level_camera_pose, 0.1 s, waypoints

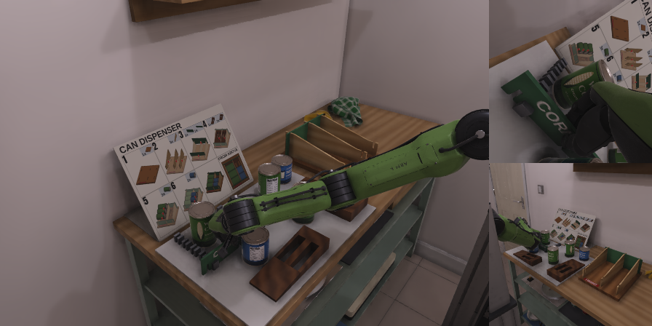R -52 691 735, 28 91 30, -73 0 68, 1, tips 15 37 124, 24 53 125, 6 53 125, -10 38 59. Base. Camera 1541, -1 52 86, 100 2 0
R487673434528591530427500568001t500500500i500500500m500500500r500500500 B500500500

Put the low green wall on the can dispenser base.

R487665434528591530427500568000t502518493i497490496m500490495
